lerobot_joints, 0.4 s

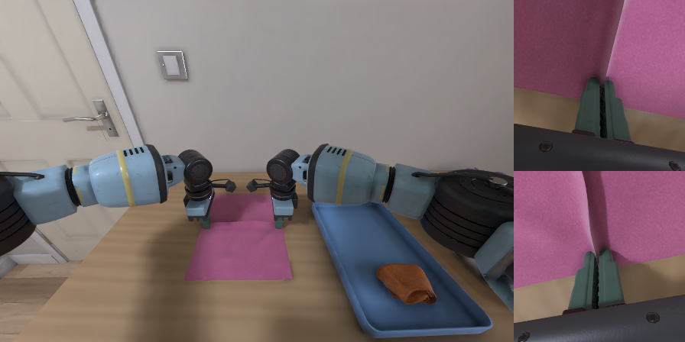R joints 128 14 -100 71 96 -82 -34, 609 -68 774, 0 0 -100, 100 0 0, 2. L joints 130 26 -102 79 96 -81 -38, 608 155 774, 0 0 -100, -100 -1 0, 2. Torso joints 275. Base. Head 0 32. Camera 242 0 1197, 85 0 -53, 0 -100 0
{"right_j1.pos": 127.8, "right_j2.pos": 14.2, "right_j3.pos": -99.8, "right_j4.pos": 70.9, "right_j5.pos": 95.6, "right_j6.pos": -82.1, "right_j7.pos": -34.2, "right_grip.pos": 2, "left_j1.pos": 129.7, "left_j2.pos": 26.5, "left_j3.pos": -102.4, "left_j4.pos": 79.0, "left_j5.pos": 95.9, "left_j6.pos": -80.6, "left_j7.pos": -38.0, "left_grip.pos": 2, "t1.pos": 274.5, "forward.pos": 0.0, "left.pos": 0.0, "turn_left.pos": 0.0, "pan.pos": 0.0, "tilt.pos": 32.0}

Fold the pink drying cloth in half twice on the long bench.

{"right_j1.pos": 132.0, "right_j2.pos": 15.0, "right_j3.pos": -99.3, "right_j4.pos": 72.6, "right_j5.pos": 98.2, "right_j6.pos": -84.4, "right_j7.pos": -33.6, "right_grip.pos": 1, "left_j1.pos": 133.3, "left_j2.pos": 27.2, "left_j3.pos": -101.3, "left_j4.pos": 79.9, "left_j5.pos": 98.2, "left_j6.pos": -83.7, "left_j7.pos": -37.9, "left_grip.pos": 1, "t1.pos": 274.4, "forward.pos": 0.0, "left.pos": -0.1, "turn_left.pos": 0.0, "pan.pos": 0.0, "tilt.pos": 32.0}
